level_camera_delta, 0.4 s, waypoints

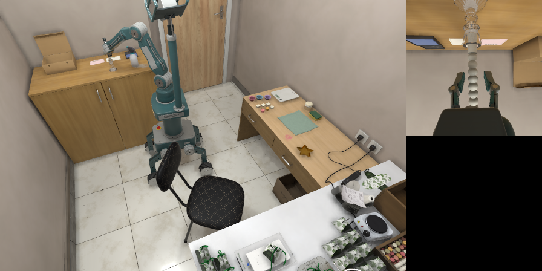R -808 911 1854, -40 58 72, -87 1 -49, 35. Base. Camera 1249, -1 72 70, 100 1 0

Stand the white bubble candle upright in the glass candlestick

R506494487500500500523 B500500500
